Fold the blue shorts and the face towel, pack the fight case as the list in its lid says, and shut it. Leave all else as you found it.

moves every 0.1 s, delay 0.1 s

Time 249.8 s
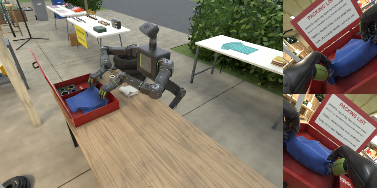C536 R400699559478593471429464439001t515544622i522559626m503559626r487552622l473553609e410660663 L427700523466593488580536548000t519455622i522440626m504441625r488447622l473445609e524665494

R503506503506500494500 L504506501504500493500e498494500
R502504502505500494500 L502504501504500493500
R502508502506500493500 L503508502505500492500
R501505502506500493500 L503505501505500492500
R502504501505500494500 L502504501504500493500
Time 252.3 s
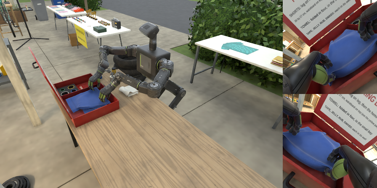C536 R402705561494599486425486435025t515527624i521566625m504567626r487567622l473569609e410658660 L429705524484599499585514551024t515473625i521434625m504434625r488433622l472432610e522663495

R501493500 L501493500
R501488501 L502488501
R501485502 L503485501
R502482502 L503482501
R502480502 L503479501
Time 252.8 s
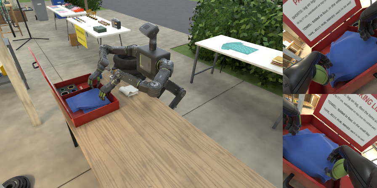C536 R402699561494599486425486435024t515527624i521566625m504567626r487567622l473569609e410655660 L429699524484599499585514551024t515473625i521434625m504434625r488433622l472432610e522660494

R502478503 L504478502
R502478504 L505479501
R503478505e501495501 L506479501500501499500e502486499
R504478505e501488504 L506479501
R503481506 L506481501500500500500
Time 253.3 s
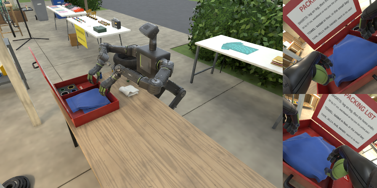C536 R403688563494599486425486435024t515527624i521566625m504567626r487567622l473569609e411650662 L431688524485599499585513551024t515473625i521434625m504434625r488433622l472432610e523654494

R502483505 L506483501
R503490504 L505489500
R502492503 L503492500
L502496500
hold
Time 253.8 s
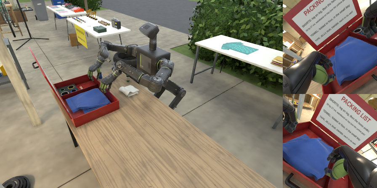C536 R404682565494599486425486435024t515527624i521566625m504567626r487567622l473569609e411647663 L433683524485599499585514551024t515473625i521434625m504434625r488433622l472432610e524651494

hold
R503498500t500495501i500506501m500505500r500506500l500506500 L504497498
R505497500501500499500 L508495495499499500500
R508497500503501498500i500505500 L512491492498498501500
R511497501504501497500t500498500 L516489489498498502500
R515497501504500497500 L521487485498497502500
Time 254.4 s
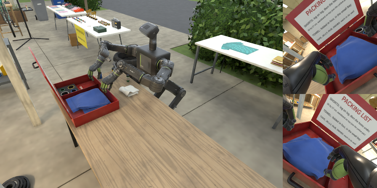C536 R406682565496599488424490435034t515522625i521571626m504571626r487572622l473574609e411646661 L437680522484599497584515552024t515473625i521434625m504434625r488433622l472432610e528650492

R517497500505500496500 L524487483498496501500
R519498499506501496500 L525487483497496501500
R520499498506501496500 L525489483497497501500
R522499498506501495500 L526491482498497501500
R523500498506501494500 L526492482498497501500
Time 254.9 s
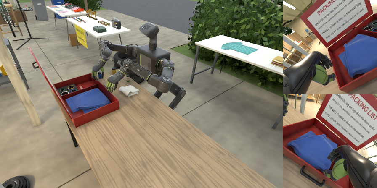C536 R416681565504600498423502436035t515522625i521572625m504572626r487573622l473574609e411643654 L449674512482598491580520557024t515473625i521434625m504434625r488433622l472432610e542649489

R526502496506501494500e502493482 L527493482498497501500
R528504495506501494500e503493479 L528494482498497501500
R530506494506500494500 L529494482498497501500
R531508493506500493500 L529494482498497501500
R532510493507501493500 L528495483498497501500
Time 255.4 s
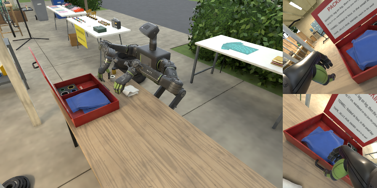C536 R431684562515598509424517438035t515522625i521572625m504572626r487573622l473574609e413641643 L464671501480597486576524560024t515473625i521434625m504434625r488433622l472432610e560650488

R531511494507501494500 L527496484498497501500e533501504
R529512496506501494500 L526497486498497501500e533501505
R527512497506501493500 L524498488498497501500
R526516499506500494500 L522499489498497500500
R525518500505500494500 L520499490498498501500
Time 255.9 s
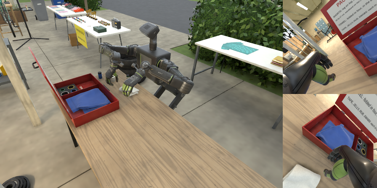C536 R447690560527594521426534442035t515522625i521572625m504572626r487573622l473574609e415643630 L478670493479596482572528564024t515473625i521434625m504434625r488433622l472432610e576652491

R523522501504500494500 L519499491499498501500
R521525502504500494500 L518499492499497501500
R517527504503500495500 L517498494499497502500
R512527505502500497500e501513495 L515498495498497502500
R508525506 L513499497498497501500
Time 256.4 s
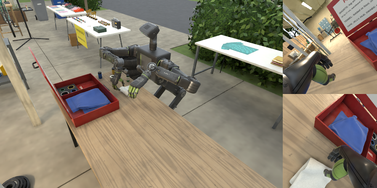C536 R459704561536589528430546445035t515522625i521572625m504572626r487573622l473574609e416651625 L488670488477595478568531566024t515473625i521434625m504434625r488433622l472432610e587653495

R506521506500500499500 L510499498498498501500
R504516504 L507499499499498501500
R502511503 L504499500
R501505502
L501499501
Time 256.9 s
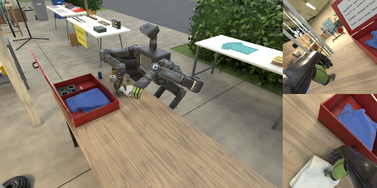C536 R461713562537588529430547446035t515522625i521572625m504572626r487573622l473574609e416656626 L492670486477594476565534568024t515473625i521434625m504434625r488433622l472432610e591654497

hold
hold
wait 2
R499499501
L499498502
hold
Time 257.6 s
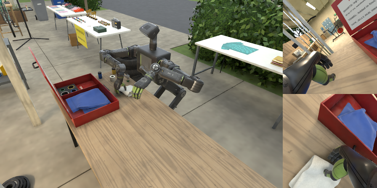C536 R461713562537588529430547446035t515522625i521572625m504572626r487573622l473574609e416656626 L492670486477594476565534568024t515473625i521434625m504434625r488433622l472432610e591654497

hold
hold
R501500502
R502502503
R503503504
R504504504
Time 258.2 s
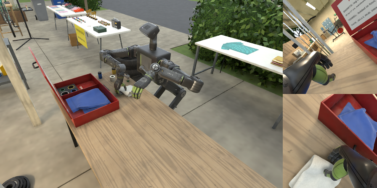C536 R462714563537588529430547446035t515522625i521572625m504572626r487573622l473574609e416656626 L492670486477594476565534568024t515473625i521434625m504434625r488433622l472432610e591654497

R503503504
R502502502
R501501502
Rm500501500
hold
Ri500502501
hold
Rm500502500
Rm500501500
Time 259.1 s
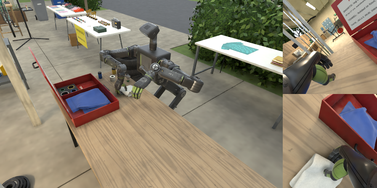C536 R463715564537589528430546445034t515522625i521571625m504572625r487573622l473574609e416657626 L492670486477594476565534568024t515473625i521434625m504434625r488433622l472432610e591654497

R501501502t500504499i500499500m500499500r500493500l500493500
R502501503t501509498i500496499m500497499
R503501503t501514497i500494499m500496499
R503501503t501516496i500492498m500496499
R502500503m500496500r500499500l500499500
R502500503t501509498i500495499m500496500r500498500l500498500
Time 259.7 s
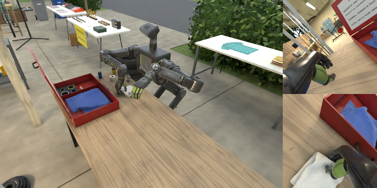C536 R464716564537588529430547445015t516535622i521564624m504568624r487566622l473568609e416657626 L492670486477594476565534568024t515473625i521434625m504434625r488433622l472432610e591654497

R502501502i500495500r500497500l500497500
R503502502t500506498i500495499m500497499r500497500l500497500
R503502503t500507498i500494499m500497499r500497500l500497500
R503501503i500494499m500497500r500497500l500497500
R503501503
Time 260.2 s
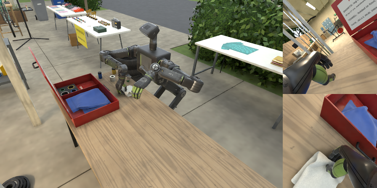C536 R465716565537588528430547446010t516538622i521562624m504563624r487562622l472563609e416657626 L492670486477594476565534568024t515473625i521434625m504434625r488433622l472432610e591654497

R503501503t501508498
R502501503t501509497i500494498m500497499r500498500l500499500
R502500503l500499500
Rt501510497i499494498
Rl500499500
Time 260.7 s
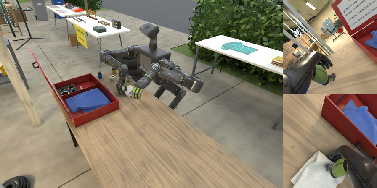C536 R465716566537588529430547446008t516538622i521561624m504562624r487559622l472561609e416657626 L492670486477594476565534568024t515473625i521434625m504434625r488433622l472432610e591654497

hold
Rr500499500l500499500
Rm500497500
Ri500493499
hold
Rt501510497i500492498m500497499r500499500l500499500
Rt501511497m500496499r500498500
Rt501512496
Ri500492498l500499500
Rm501496499l500499500
R500498501t501512496r500499500
R501495502l500499500
R502490503i499491497
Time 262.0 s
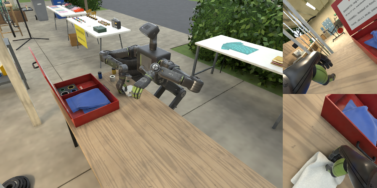C536 R465716566537588529430547446007t516538623i521560625m504560625r487556622l472558609e416657626 L492670486477594476565534568024t515473625i521434625m504434625r488433622l472432610e591654497

R502484503t501513495m500496498r500499500l500499500
R502478503
R503473503500500501500i500491497
R503470504
R503469505499500501500
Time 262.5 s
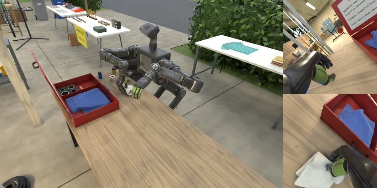C536 R467705567536589529430546446006t516538623i521560625m504560625r487556622l472557609e416650625 L492670486477594476565534568024t515473625i521434625m504434625r488433622l472432610e591654497

R502470506499500501500
R501471505499500501500
R499472505499500501500
R497472505499500502500
R493473506499500502500
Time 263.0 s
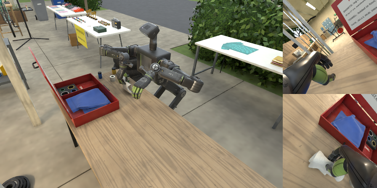C536 R467690569534590527429543445006t516538623i521560625m504560625r487556622l472557609e417642627 L492670486477594476565534568024t515473625i521434625m504434625r488433622l472432610e591654497

R489473508499500501500
R485473510499500501500e499479519
R482474511499501502500e501473522
R481477511498501502500e500480523
R480480512
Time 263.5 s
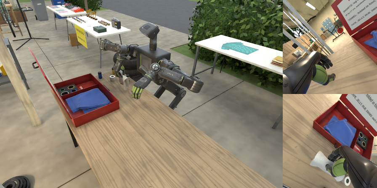C536 R459676573531592524427540445006t516539623i521560625m504560625r487556622l472557609e416631638 L492670486477594476565534568024t515473625i521434625m504434625r488433622l472432610e591654497

R480483512499500502500
R479487511
R479489511
R479490511499501501500
R478491512
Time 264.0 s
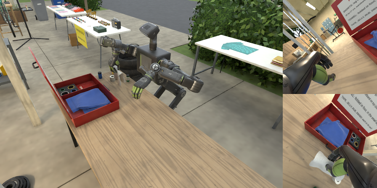C536 R448668578530593523426537444006t516539623i521560625m504560625r487556622l472557609e415631648 L492670486477594476565534568024t515473625i521434625m504434625r488433622l472432610e591654497

R477492512e499499520
R476493512500500501500e501494521
R475493512e502494521
R475493512
R474494513499500501500
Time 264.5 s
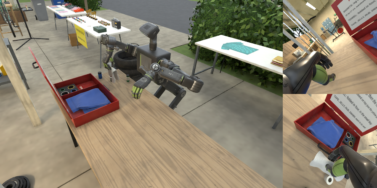C536 R435665584528593522425536444006t516539623i521560625m504560625r487556622l472557609e415630659 L492670486477594476565534568024t515473625i521434625m504434625r488433622l472432610e591654497

R472495513
R471496513500501501500
R473497512
R476498511
R481498509499500501500
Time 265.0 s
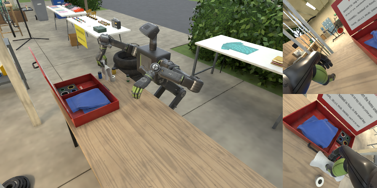C536 R420663590528594521424535445006t516539623i521560625m504560625r487556622l472557609e414633666 L492670486477594476565534568024t515473625i521434625m504434625r488433622l472432610e591654497

R486499507
R492499504
hold
hold
hold
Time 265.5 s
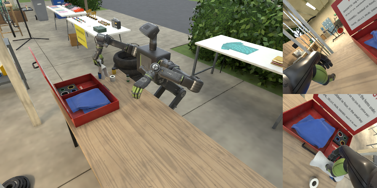C536 R414663592527594520424534445006t516539623i521560625m504560625r487556622l472557609e414634668 L492670486477594476565534568024t515473625i521434625m504434625r488433622l472432610e591654497

hold
hold
R501499501
hold
hold
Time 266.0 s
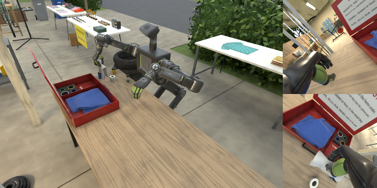C536 R415663592527594520424534445006t516539623i521560625m504560625r487556622l472557609e414634668 L492670486477594476565534568024t515473625i521434625m504434625r488433622l472432610e591654497

hold
hold
hold
hold
hold
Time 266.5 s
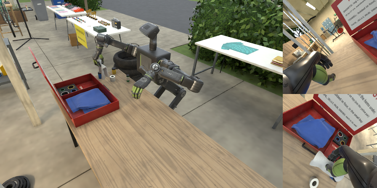C536 R415663592527594520424534445006t516539623i521560625m504560625r487556622l472557609e414634668 L492670486477594476565534568024t515473625i521434625m504434625r488433622l472432610e591654497

hold
hold
hold
hold
hold
